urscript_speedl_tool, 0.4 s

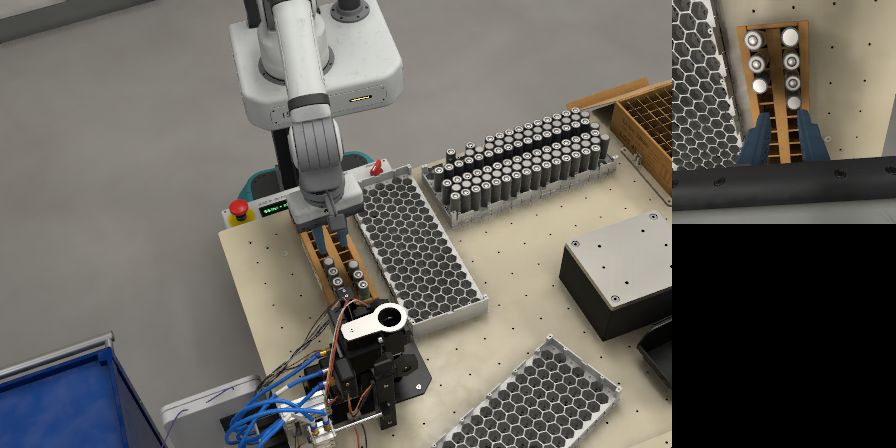R -106 1037 851, 0 100 1, -94 0 -34, 26. Camera 1144, -7 76 65, 100 9 0

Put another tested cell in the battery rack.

speedl(in_tool([0.010, 0.028, 0.070, 0.00, 0.00, 0.00]), a=5)
rq_move(195)
